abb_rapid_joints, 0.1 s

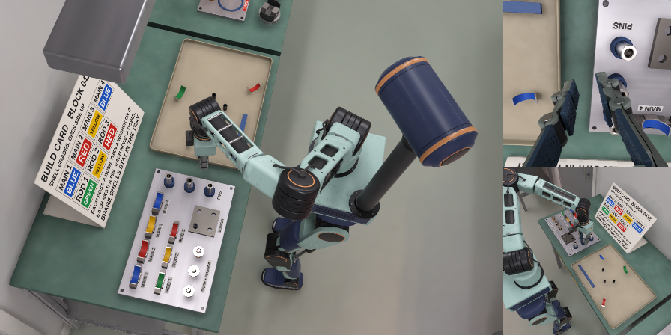R joints -74 60 -84 125 -112 -69 116, 407 84 127, 0 1 -100, -33 94 0, 26. Torso joints 430. Base. Camera 256 789 1641, 0 -43 -90, -97 -21 10
MoveAbsJ [-74.1,60.3,-83.9,124.6,-112.0,-69.2,116.0], vmax, fine, tool0;
g_MoveTo 26.0;
Set_torso [429.6];
Set_base [0.0,0.0,0.0];

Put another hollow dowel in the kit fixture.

MoveAbsJ [-66.7,59.4,-83.2,125.1,-112.7,-67.8,108.8], vmax, fine, tool0;
Set_base [0.0,-0.1,0.0];
